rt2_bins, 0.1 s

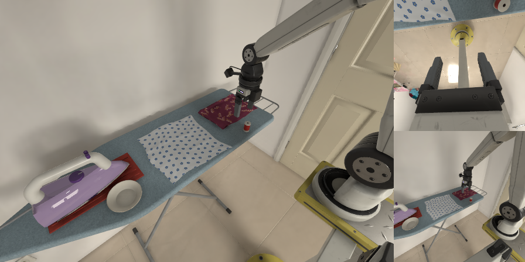R 458 -28 1075, -1 1 -100, 0 -100 -1, 61. Camera 173 426 1452, 56 -47 -68, -65 -76 0

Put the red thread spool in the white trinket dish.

0 132 114 119 128 127 128 38
